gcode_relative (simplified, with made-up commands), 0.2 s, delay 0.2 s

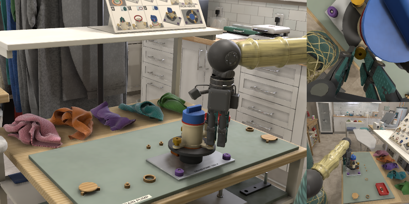R 538 -245 106, 0 0 -100, 43 -90 0, 22. Camera -42 660 533, 64 -71 -30, -73 -68 3

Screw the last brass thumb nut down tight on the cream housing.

G91 G1 X0.1 Y3.2 Z1.0 A0.0 B0.0 C-11.4 S14.5
